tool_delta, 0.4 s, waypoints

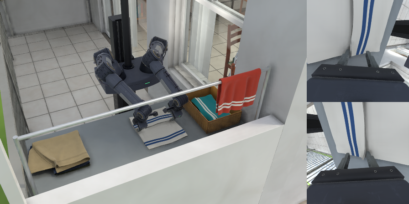R -103 1307 1480, -21 87 44, 38 49 -79, 51. L 112 1306 1582, -21 88 43, -38 -48 79, 50. Base. Camera 2143, 0 60 80, 100 0 0

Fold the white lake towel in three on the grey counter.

R500499498500500500499 L500501500501500500499 B499500500
